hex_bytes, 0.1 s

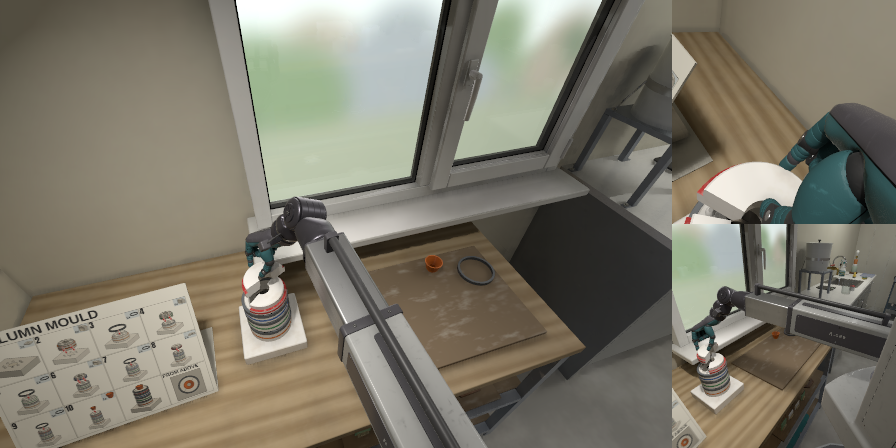R -190 627 521, -18 96 -24, -74 3 67, 8, tips 15 31 122, 15 76 123, 7 33 70, -8 29 64, -17 31 57. Base. Camera 883, 0 68 74, 100 0 0

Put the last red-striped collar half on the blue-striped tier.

8238398478517F56FAFFF800800800800800800800800800800800800800800800800800800
